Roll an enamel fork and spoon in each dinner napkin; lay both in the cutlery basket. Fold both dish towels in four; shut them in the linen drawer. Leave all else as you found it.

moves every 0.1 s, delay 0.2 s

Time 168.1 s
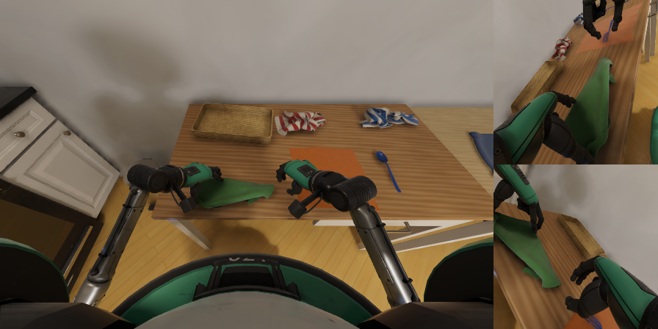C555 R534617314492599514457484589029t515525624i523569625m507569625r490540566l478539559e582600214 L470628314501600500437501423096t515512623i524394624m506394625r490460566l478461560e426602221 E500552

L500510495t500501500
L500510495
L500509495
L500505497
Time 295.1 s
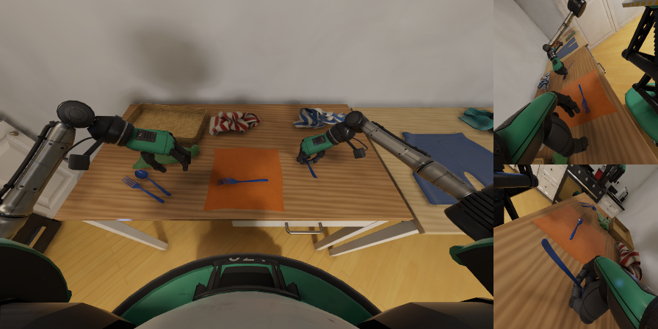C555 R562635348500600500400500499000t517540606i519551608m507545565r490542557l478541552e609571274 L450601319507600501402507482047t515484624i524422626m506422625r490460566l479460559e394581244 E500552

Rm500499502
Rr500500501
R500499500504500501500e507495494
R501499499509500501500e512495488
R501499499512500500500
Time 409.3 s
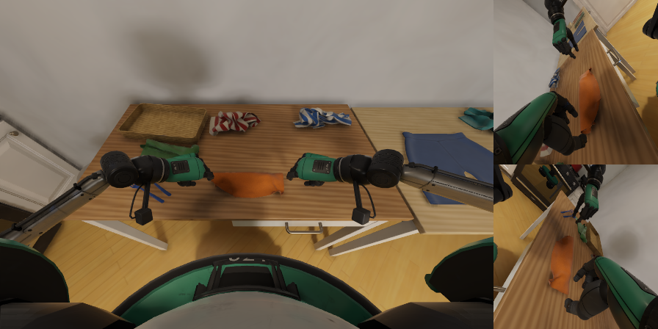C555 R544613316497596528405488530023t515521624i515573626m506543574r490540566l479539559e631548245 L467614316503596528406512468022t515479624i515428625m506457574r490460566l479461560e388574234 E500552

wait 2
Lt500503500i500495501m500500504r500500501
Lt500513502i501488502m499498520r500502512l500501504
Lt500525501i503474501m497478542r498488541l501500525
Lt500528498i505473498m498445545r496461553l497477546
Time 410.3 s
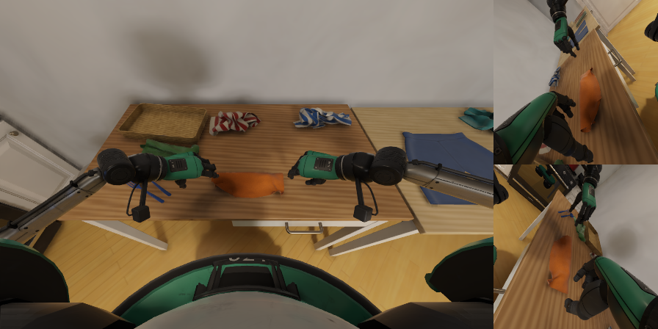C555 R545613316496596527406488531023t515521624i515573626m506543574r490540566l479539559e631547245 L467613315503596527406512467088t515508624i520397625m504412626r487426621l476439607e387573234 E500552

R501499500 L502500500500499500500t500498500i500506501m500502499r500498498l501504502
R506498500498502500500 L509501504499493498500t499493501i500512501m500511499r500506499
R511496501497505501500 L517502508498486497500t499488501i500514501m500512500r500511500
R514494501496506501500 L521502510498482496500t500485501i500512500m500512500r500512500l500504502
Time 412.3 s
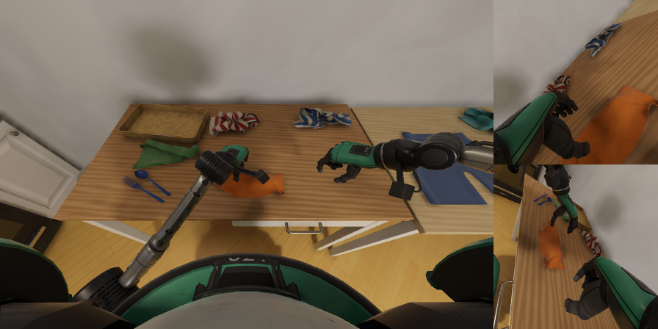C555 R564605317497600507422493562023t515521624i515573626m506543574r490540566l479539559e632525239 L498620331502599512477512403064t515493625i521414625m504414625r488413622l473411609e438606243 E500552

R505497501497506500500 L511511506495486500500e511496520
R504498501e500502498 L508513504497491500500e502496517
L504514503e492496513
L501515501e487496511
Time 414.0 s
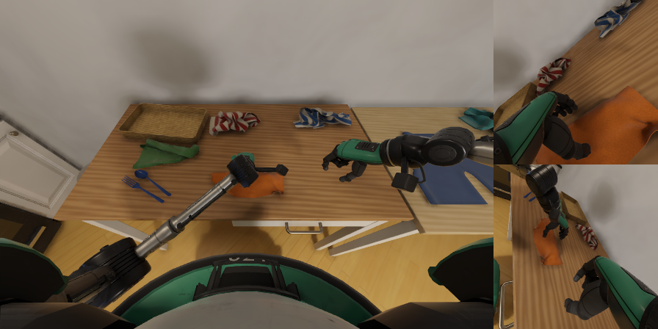C555 R567603317498600502428497570023t515521624i515573626m506543574r490540566l479539559e632523238 L504633334500600504501504400070t515496625i521411625m504411625r488410622l473408608e438603256 E500552

L499507498
L499506498
L499504499
hold
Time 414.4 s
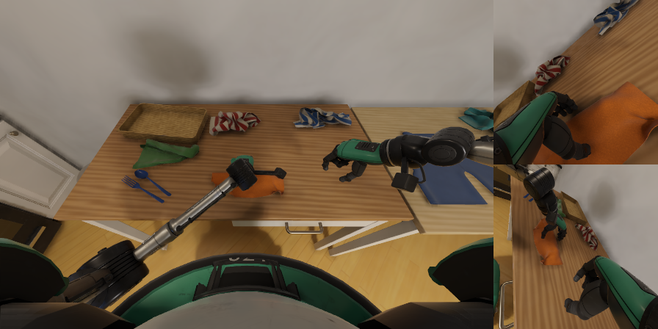C555 R567603317498600502428497570023t515521624i515573626m506543574r490540566l479539559e632523238 L504637333500600504501504400070t515496625i521411625m504411625r488410622l473408608e437603255 E500552

L500500500
hold
Lt500498500i500503500m500503500r500503500l500505501
Lt500496500i500505500m500505500r500505500l500507501
Lt500496500m500505500l500507501
Lt500496500i500505500m500505500r500505500l500505500
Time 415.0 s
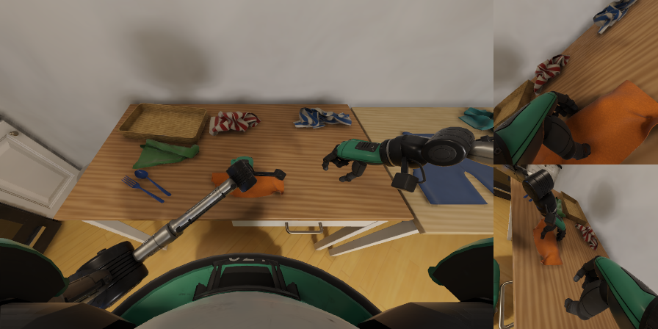C555 R567603317498600502428497570023t515521624i515573626m506543574r490540566l479539559e632523238 L504637333500600504501504400068t515495625i521412625m504412625r488412622l473411609e437603254 E500552

Lt500496500i500505500m500505500r500505500l500504500
Lt500496500i500505500m500505500r500505500l500504500
Lt500496500i500505500m500505500r500505500l500504500
Lt500496500i500505500m500505500r500505500l500504500
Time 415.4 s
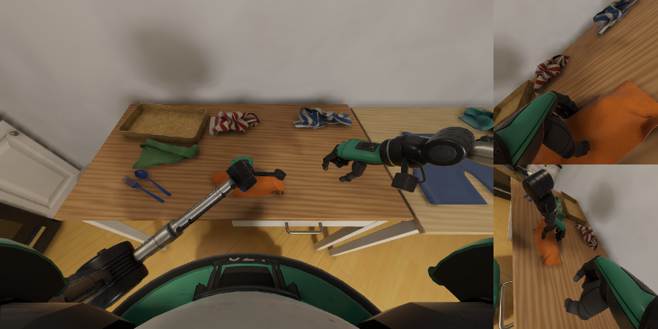C555 R567603317498600502428497570023t515521624i515573626m506543574r490540566l479539559e632523238 L504637333500600504501504400057t515490625i521419625m504419625r488418622l473418609e437603254 E500552

Lt500496500i500505500m500505500r500505500l500504500
Lt500496500i500505500m500505500r500505500l500504500
Lt500496500i500505500m500505500r500505500l500504500
Lt500495500i500505500m500505500r500505500l500504500
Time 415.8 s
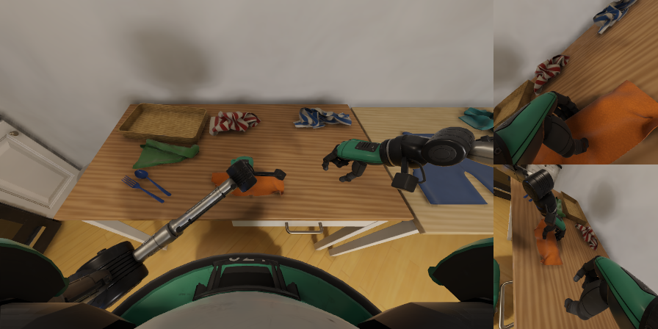C555 R567603317498600502428497570023t515521624i515573626m506543574r490540566l479539559e632523238 L504637333500600504501504400046t515486625i521425625m504425625r488424622l473423609e437603254 E500552

Lt500495500i500505500m500505500r500505500l500504500
Lt500495500i500505500m500505500r500505500l500504500
Lt500495500i500505500m500505500r500505500l500505500
Lt500495500i500506500m500505500r500505500l500505500
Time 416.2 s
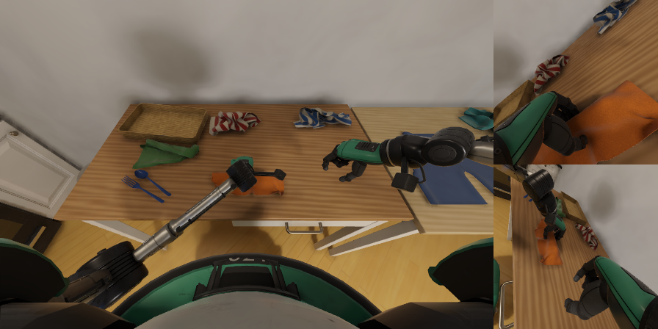C555 R567603317498600502428497570023t515521624i515573626m506543574r490540566l479539559e632523238 L504637333500600504501504400035t515480625i521431626m504431625r488430622l473428609e437603254 E500552

Lt500494500i500506500m500505500r500505500l500505500
Lt500494500i500506500m500505500r500505500l500505500
Lt500494500i500507500m500505500r500505500l500505500
Lt500493500i500506500m500505500r500505500l500505500
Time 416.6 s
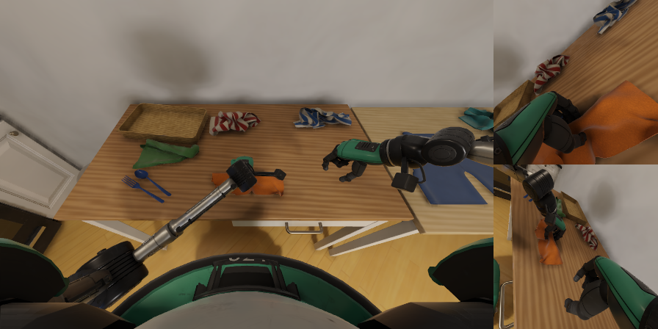C555 R567603317498600502428497570023t515521624i515573626m506543574r490540566l479539559e632523238 L504637333500600504501504400024t515475625i521437626m504437625r488437622l473434609e437603254 E500552

Lt500493499i500507499m500506499r500506500l500505500
Lt500492499i500508499m500506499r500506500l500505500
Lt500493499i500507499m500505500r500506499l500506500
Li500507499m500505500r500506499l500506500
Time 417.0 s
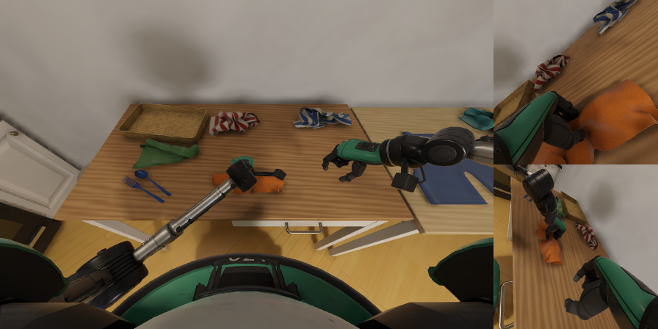C555 R567603317498600502428497570023t515521624i515573626m506543574r490540566l479539559e632523238 L504637333500600504501504400012t515470625i521443626m504443625r488442622l472441609e437603254 E500552

Lt500498499i500504499m500505500r500506499l500506500
Li500502499m500506499r500506500l500506500
Lm500506499r500506499
Lt500493499i500503499m500501499r500505499
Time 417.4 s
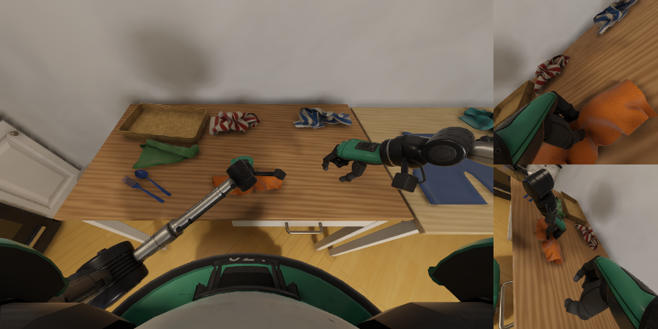C555 R567603317498600502428497570023t515521624i515573626m506543574r490540566l479539559e632523238 L504637333500600504501504400009t516471625i521446626m504447626r487447622l472448610e437603254 E500552

Lt500485497i499507498m500502498
Lt501477493i499511496m501504497
Lt502473491i499514495m501506497
hold
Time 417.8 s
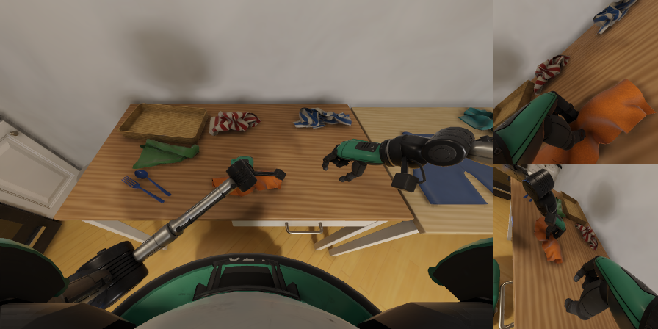C555 R567603317498600502428497570023t515521624i515573626m506543574r490540566l479539559e632523238 L504637333500600504501504400008t516470625i521447626m504449625r487450623l472451610e437603254 E500552

Lr501505498
Lt501476491i497514494m500506497
Lm500507497
Lr501504498
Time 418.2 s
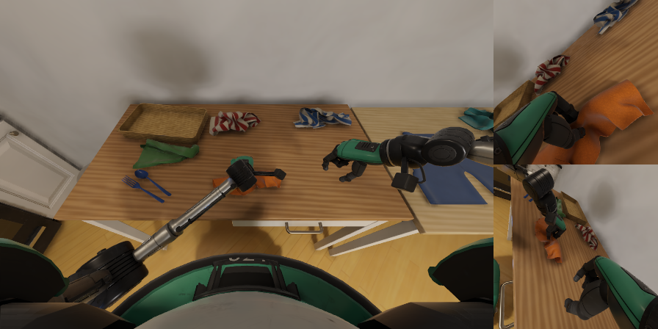C555 R567603317498600502428497570023t515521624i515573626m506543574r490540566l479539559e632523238 L504637333500600504501504400004t517467625i523447626m504449625r487451622l472451610e437603254 E500552

Lr501504498
hold
L499499500t501476491i500515494
L499497500
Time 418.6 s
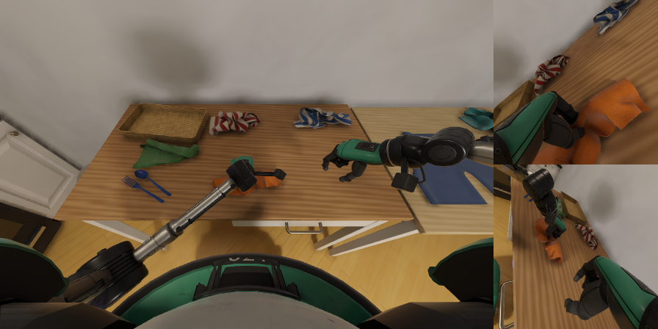C555 R567603317498600502428497570023t515521624i515573626m506543574r490540566l479539559e632523238 L504637333500600504501504400003t517466624i520447626m504450625r487453622l472451610e437603254 E500552

L500496500t500479493i499513495m501506497
L500495500t499485496i498510496m501504498r500501499
L500494501t499486496
L500493501
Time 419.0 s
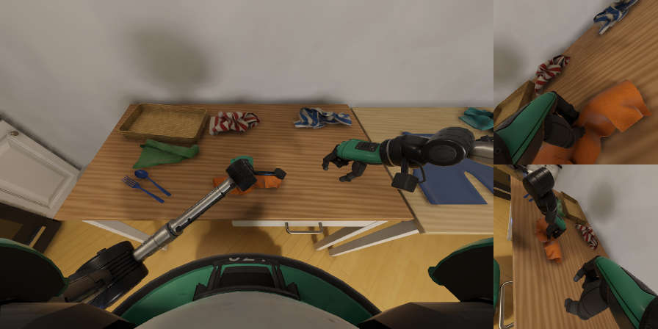C555 R567603317498600502428497570023t515521624i515573626m506543574r490540566l479539559e632523238 L504636333500600504501504400002t517466624i521447626m504449626r487454621l472451610e437603254 E500552

L500491500m500505498
L500488500t499484495i499511496
L499487500t499482494i499512496m500506497
L499487500t500480493i498513495
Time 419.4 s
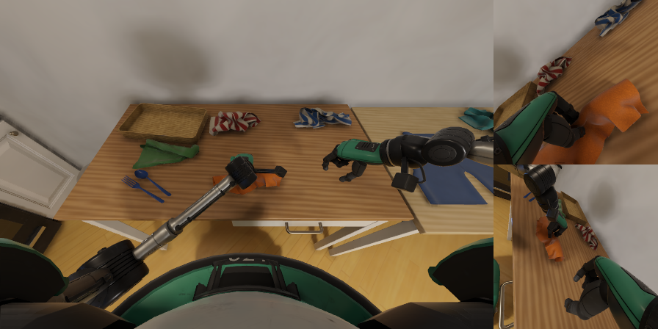C555 R567603317498600502428497570023t515521624i515573626m506543574r490540566l479539559e632523238 L503633333500600504501504400003t517466625i521447626m504449626r487453621l472451610e437603255 E500552

L500488499t500478492i498515494m500508496
L501487499t500476491i498516494r501502499
L500487500m501508496
L500487500
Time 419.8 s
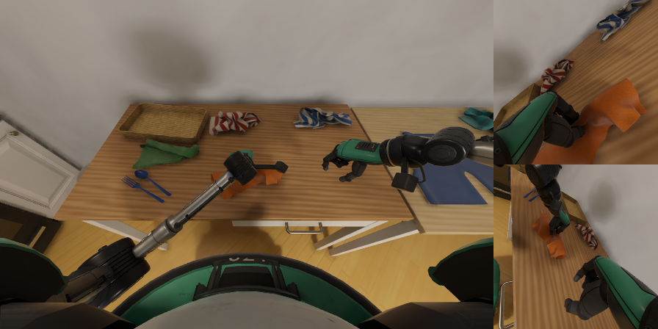C555 R567603317498600502428497570023t515521624i515573626m506543574r490540566l479539559e632523238 L503628333500600504501504400002t517465625i521447626m503449626r487453621l472451610e437603256 E500552

L500487500t501476491
L500490500
L500494500
hold
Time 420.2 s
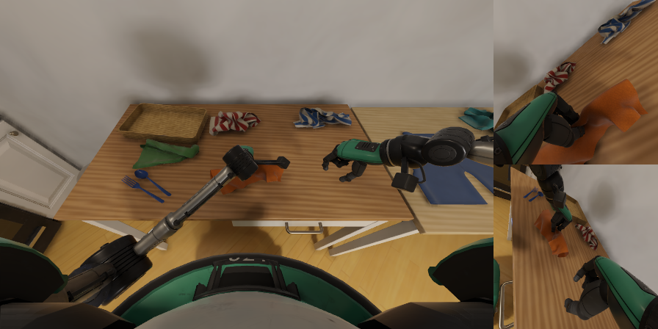C555 R567603317498600502428497570023t515521624i515573626m506543574r490540566l479539559e632523238 L503623333500600504501504400002t517465625i520447626m504449626r488453621l472451610e438602257 E500552

hold
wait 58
L500498500
L500494501501501500500
L500488502503502500500
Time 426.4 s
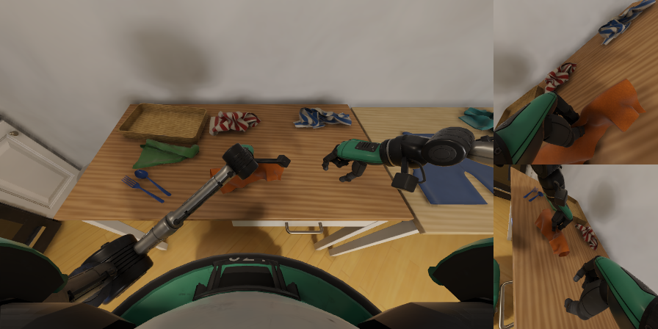C555 R567603317498600502428497570023t515521624i515573626m506543574r490540566l479539559e632523238 L503622333500600504501504400002t517465625i520447626m504449626r488453621l472451610e438602258 E500552

L499485502504502500500
L499485502504502500500e494497505
L499485502504502500500
L499485503504503500500
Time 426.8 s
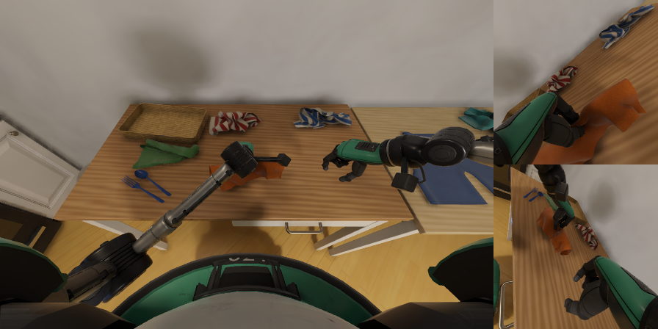C555 R567603317498600502428497570023t515521624i515573626m506543574r490540566l479539559e632523238 L503618334500600507499507400002t517465625i520447626m504449626r488453621l472451610e438602258 E500552

L499485502504503500500
L498484502504502499500
L499484502504502499500
L499486503503502500500
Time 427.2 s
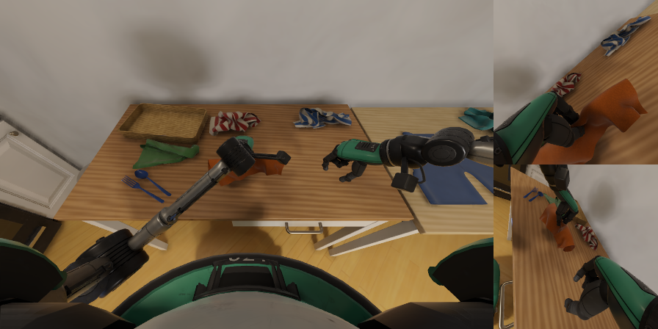C555 R567603317498600502428497570023t515521624i515573626m506543574r490540566l479539559e632523238 L503613335500599513495513401002t517465625i520447626m504449626r488453621l472451610e436601260 E500552

L499492502502502500500
hold
L500499500
hold
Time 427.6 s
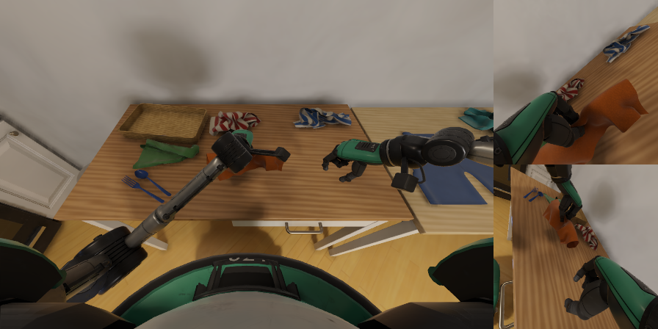C555 R567603317498600502428497570023t515521624i515573626m506543574r490540566l479539559e632523238 L502607336501598517493517402002t517465625i520447626m504449626r488453621l472451610e435600261 E500552

hold
L500500500
B502505500
B507516500
B512531500
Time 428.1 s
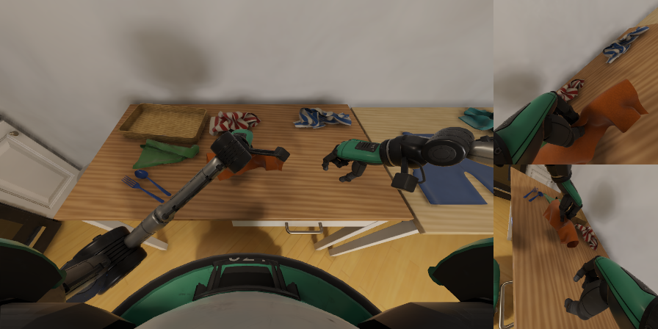C555 R567603317498600502428497570023t515521624i515573626m506543574r490540566l479539559e632523238 L502607336502598517492518402002t517465625i520447626m504449626r488453621l472451610e435600261 E500552

B517543501
B520552501
B522557501
B523559501
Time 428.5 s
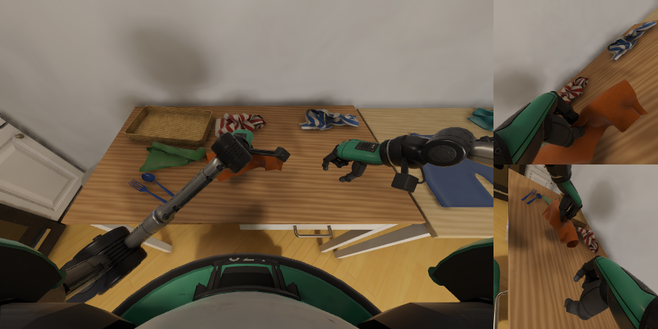C555 R567604317497600503428496570023t515521624i515573626m506543574r490540566l479539559e630523238 L502607336501598518492518402002t517465625i520447626m504449626r488453621l472451610e433600262 E500552

B522556501
B519550501
B515540501
B511527500
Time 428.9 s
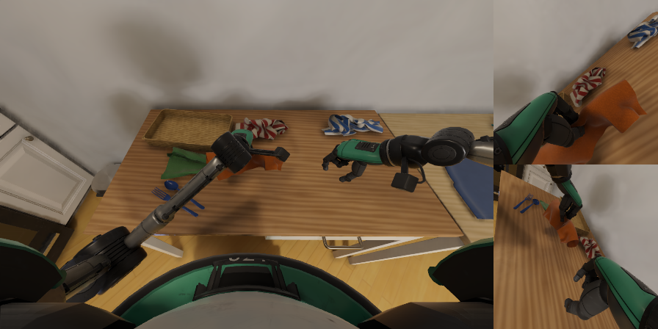C555 R567603317498600502428497570023t515521624i515573626m506543574r490540566l479539559e633523238 L503607336502598517493518402002t517465625i520447626m504449626r488453621l472451610e435600261 E500552

B506513500
hold
hold
hold
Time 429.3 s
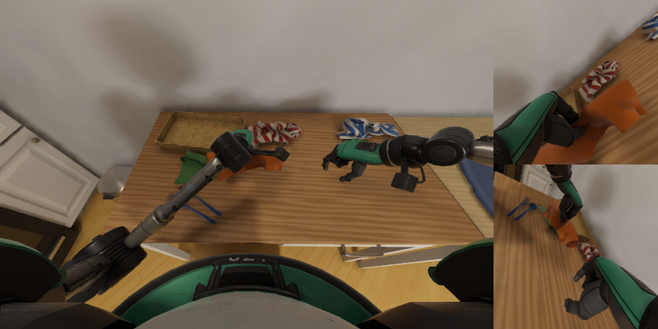C555 R568603317498600502428497570023t515521624i515573626m506543574r490540566l479539559e634523237 L503607336502598517493517402002t517465625i520447626m504449626r488453621l472451610e436600261 E500552

hold
hold
hold
hold
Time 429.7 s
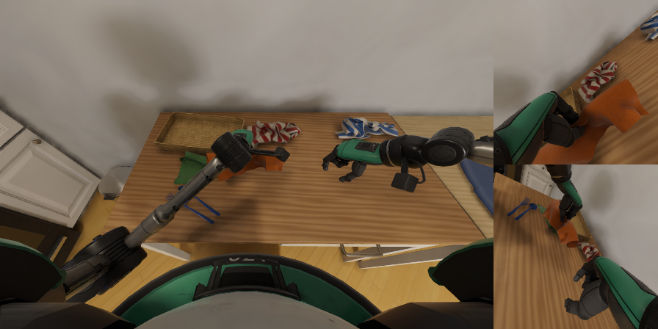C555 R567603317497600502428496570023t515521624i515573626m506543574r490540566l479539559e632523238 L502607336502598518492518402002t517465625i520447626m504449626r488453621l472451610e434600261 E500552

hold
hold
hold
hold
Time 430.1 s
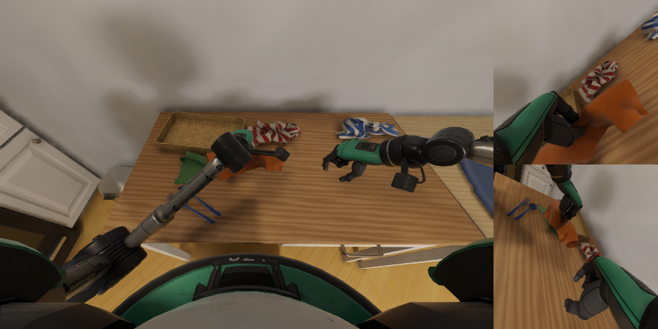C555 R567603317498600502428497570023t515521624i515573626m506543574r490540566l479539559e632523238 L502607336502598517492518402002t517465625i520447626m504449626r488453621l472451610e434600261 E500552

L490499510501501500500
L481498521503501500500
L475497527504501500500
L475497527504502499500
